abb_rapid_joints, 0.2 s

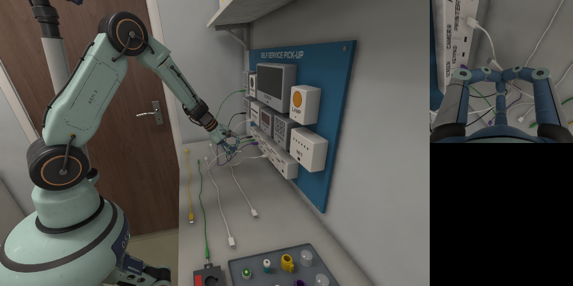R joints -34 27 111 100 -24 114, 504 250 133, 57 -3 -82, -81 14 -56, 2, tips 0 -8 131, 10 4 132, -7 3 132. Torso joints 255. Base. Camera 320 -518 539, 12 90 -42, 98 -17 -9
MoveAbsJ [-33.8,27.2,111.2,99.7,-24.3,113.6], vmax, fine, tool0;
g_MoveTo 1.8;
Set_thumb [0.0,-8.2,131.0];
Set_index [9.8,4.1,132.2];
Set_middle [-7.4,2.8,132.4];
Set_torso [255.0];
Set_base [0.0,0.0,0.0];

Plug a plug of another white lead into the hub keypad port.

MoveAbsJ [-32.2,30.6,106.1,98.2,-19.7,105.1], vmax, fine, tool0;
g_MoveTo 0.0;
Set_thumb [0.0,-6.9,130.1];
Set_index [4.9,2.4,129.2];
Set_middle [-2.4,1.0,128.6];
Set_base [0.0,-0.2,0.0];
